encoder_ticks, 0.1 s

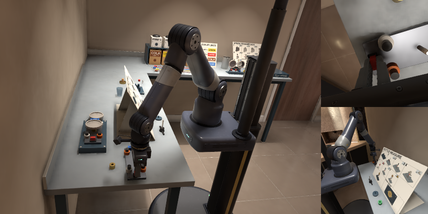R joints -35 53 90 0 37 35, 432 258 30, 0 0 -100, 0 -100 0, 11. Torso joints 593. Base. Camera 554 989 676, -22 -88 -43, -98 19 11
1653,2653,3071,2048,2467,2444,11,593,0,0,2048

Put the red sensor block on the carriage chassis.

1653,2653,3070,2048,2468,2445,26,593,0,0,2048
